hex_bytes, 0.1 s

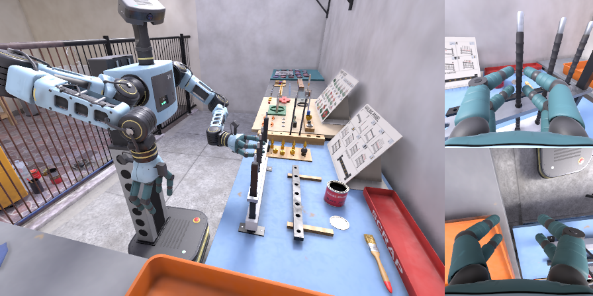R -195 396 456, 0 100 1, 38 0 92, 59, tips 19 -38 131, 19 37 131, -19 37 131, -19 -37 131. L 132 400 732, 82 1 -58, -58 -2 -82, 14, tips 19 15 131, 19 -15 131, -19 -15 131, -19 14 132. Base. Camera 618, -1 47 88, 100 3 0

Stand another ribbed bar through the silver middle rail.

800800800800800800784800800800800800800800800800800800800800800800800800800C4A8008008008008008008008008008007F17FE800800800
